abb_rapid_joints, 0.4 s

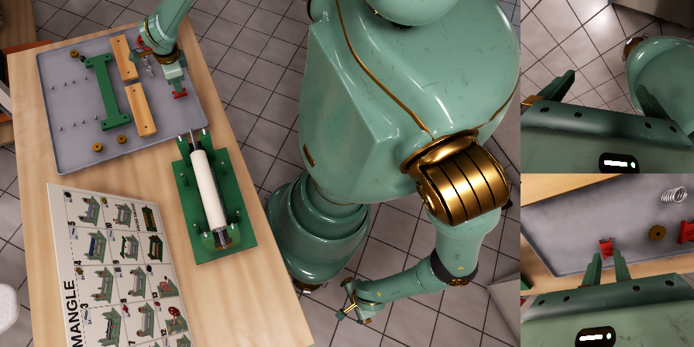R joints 62 72 -81 106 100 -86 59, 392 -393 910, -1 0 -100, 3 -100 0, 22. L joints -18 21 -19 55 30 -33 14, 75 344 521, 1 0 -100, 0 -100 0, 110. Torso joints 397. Base. Camera 402 331 1765, -15 -39 -91, -94 35 1
T_ROB_R: MoveAbsJ [62.1,71.8,-80.8,105.7,99.6,-85.8,58.8], vmax, fine, tool0;
T_ROB_R: g_MoveTo 22.4;
T_ROB_L: MoveAbsJ [-18.5,20.6,-18.6,55.5,30.4,-32.6,14.3], vmax, fine, tool0;
T_ROB_L: g_MoveTo 110.0;
Set_torso [397.2];
Set_base [0.0,0.0,0.0];

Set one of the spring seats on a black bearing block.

T_ROB_R: MoveAbsJ [60.1,70.5,-81.3,103.8,96.9,-83.0,57.7], vmax, fine, tool0;
Set_base [0.1,0.2,0.0];
